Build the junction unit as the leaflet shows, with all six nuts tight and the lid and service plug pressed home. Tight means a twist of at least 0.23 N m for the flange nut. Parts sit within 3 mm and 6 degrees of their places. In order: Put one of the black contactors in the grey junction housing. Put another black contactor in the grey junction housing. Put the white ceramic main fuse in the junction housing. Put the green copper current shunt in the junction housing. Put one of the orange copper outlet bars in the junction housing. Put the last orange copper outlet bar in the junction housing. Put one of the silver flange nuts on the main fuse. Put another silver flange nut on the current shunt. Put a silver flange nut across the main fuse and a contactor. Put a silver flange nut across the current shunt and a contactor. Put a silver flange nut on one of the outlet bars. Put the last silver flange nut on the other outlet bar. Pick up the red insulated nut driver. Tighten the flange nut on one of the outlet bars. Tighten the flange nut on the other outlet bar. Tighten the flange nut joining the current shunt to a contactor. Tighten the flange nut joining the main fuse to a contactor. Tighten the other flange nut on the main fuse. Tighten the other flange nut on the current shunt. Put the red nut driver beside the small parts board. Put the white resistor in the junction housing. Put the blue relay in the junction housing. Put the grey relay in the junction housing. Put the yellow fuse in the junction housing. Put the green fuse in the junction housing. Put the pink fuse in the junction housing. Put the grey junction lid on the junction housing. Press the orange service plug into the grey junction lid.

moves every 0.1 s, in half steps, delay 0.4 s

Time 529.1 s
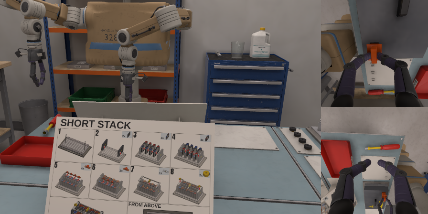C519 R366576564500600500510500599015t500484646i500515646e332488601 L463604577499600503491503400007t500511644i500488646e507508559

hold
hold
L503502503
L503510503
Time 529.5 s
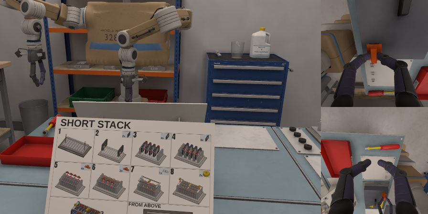C519 R366576564500600500510500599015t500484646i500515646e332488601 L463605577499600503491503400007t500511644i500488646e507509559

L503512503
L502512501
L502512501
L503510503
L503508503
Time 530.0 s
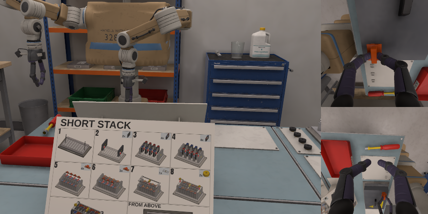C519 R366576564500600500510500599015t500484646i500515646e332488601 L463607577499600503491503400007t500511644i500488646e506511559

L502508501
L503510503
L503514503
L503516503
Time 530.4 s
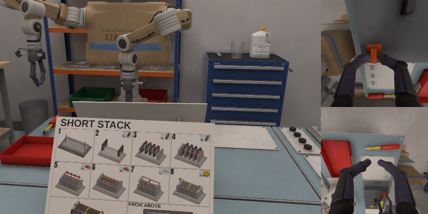C519 R366576564500600500510500599015t500484646i500515646e332488601 L463610577499600503491503400007t500511644i500488646e506513559

R502498501 L503516503t500473484i500541473
hold
hold
hold
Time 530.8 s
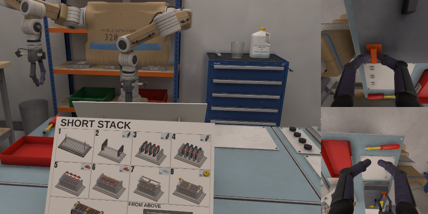C519 R366576565500600500510500599015t500484646i500515646e332488601 L463611577499600503491503400007t500511644i500488645e506513559

L505506504
L505498504
L505494504
L503492503
L503492503
hold
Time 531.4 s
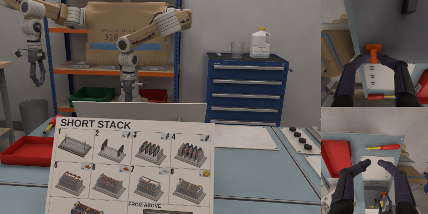C519 R366576564500600500510500599015t500484646i500515646e332488601 L463611577499600503491503400007t500511644i500487645e506513559

hold
L503496503t500485493i500523489
L503498503t500499500i500501500
L503498503t500502500i500498500
Lt500503500i500497500
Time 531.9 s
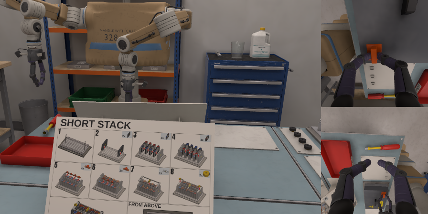C519 R366576564500600500510500599015t500484646i500515646e332488601 L463610577499600503491503400008t500512645i500487646e506513559

L503500503
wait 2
Lt500501500i500499500
L503494503t500507500i500494500
L504476501t500519501i500482500
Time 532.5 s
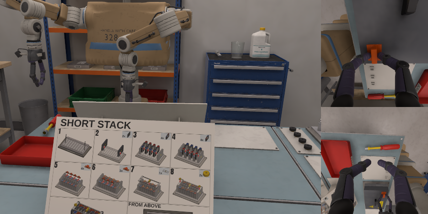C519 R366576564500600500510500599015t500484646i500515646e332488601 L463610577499600503491503400014t500515645i500484646e506513559

L513458497t500522501i500479500
L540446484
L569442474i500491500
L590448463498500499500e596448491
L603454458498502499500e607452500
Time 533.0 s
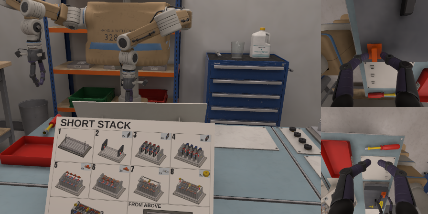C519 R366576564500600500510500599015t500484646i500515646e332488601 L464606577499600503491503400043t500531646i500471646e508510558

L608456455e613458511
L608458458
L606458458498500499500
L608458455
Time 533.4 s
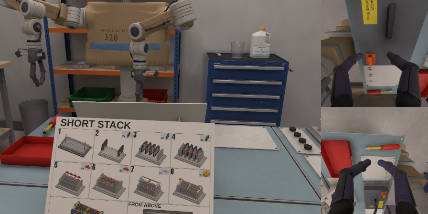C519 R366576564500600500510500599015t500484646i500515646e332488601 L481595569499600502491502400059t500538646i500463646e528499557

L610458456
L606460458498500499500
L597462461497502497500
L586466465e548484540
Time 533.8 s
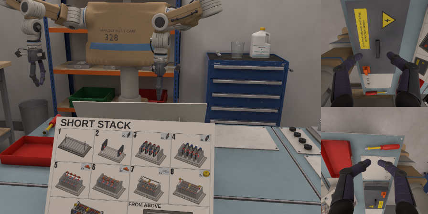C519 R366576564500600500510500599015t500484646i500515646e332488602 L504586558499600501490501400059t500538646i500463646e553493563

L563474474
L545480483
L522488492
L507494498
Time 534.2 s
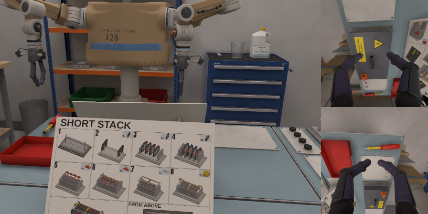C519 R366576565500600500510500599015t500484646i500515646e332488602 L525578549499600500489500401059t500538646i500463646e570490574

hold
hold
hold
hold
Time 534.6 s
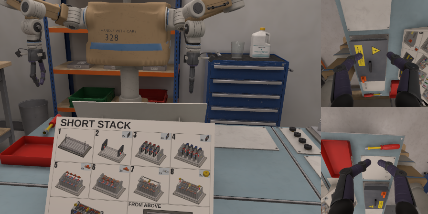C519 R366576564500600500510500599015t500484646i500515646e332488602 L531576547499600500490500401059t500538646i500463646e573489576

L497498503
hold
hold
hold
hold
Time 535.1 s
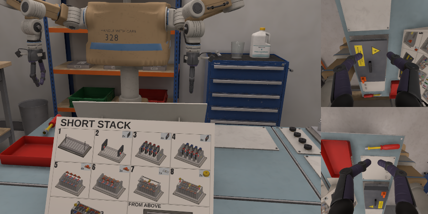C519 R366576564500600500510500599015t500484646i500515646e332488602 L531576547500600500490500401059t500538646i500463646e573489576

hold
hold
hold
hold
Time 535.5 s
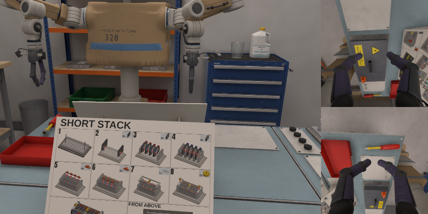C519 R366576564500600500510500599015t500484646i500515646e332488602 L531576547500600500490500401059t500538646i500463646e572489576

hold
hold
hold
hold
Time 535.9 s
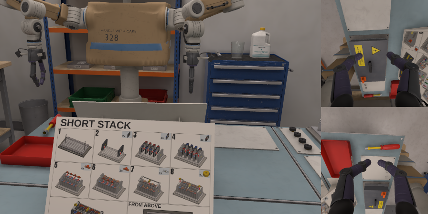C519 R366576564500600500510500599015t500484646i500515646e332488602 L531576547500600500490500401059t500538646i500463646e572489576

done
